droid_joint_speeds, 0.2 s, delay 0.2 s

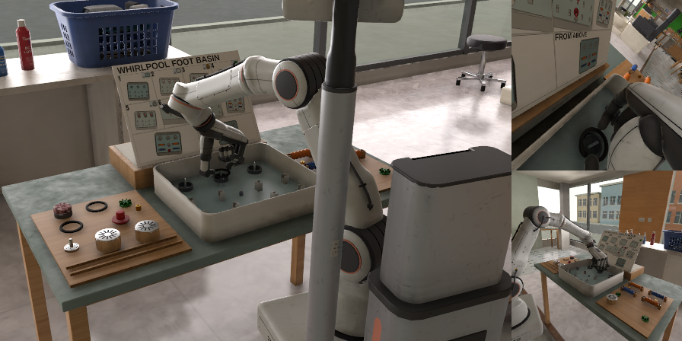R joints -22 26 89 -63 82 80, 671 106 34, 0 0 -100, 42 -91 0, 29, tips 23 32 158, 24 101 158, 9 63 92, -14 60 82, -31 59 74. Torso joints 347. Base. Camera -795 582 754, 84 -34 -42, -36 -93 2

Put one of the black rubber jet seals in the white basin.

[0.00, 0.02, -0.03, -0.01, 0.05, 0.00, 0.90, 0.000, 0.000, 0.000, 0.000, 0.000, 0.000, 0.000, 0.000, 0.000, 0.000, 0.000, 0.000, 0.000, 0.000, 0.000, 0.000, 0.000, 0.000, 0.00]
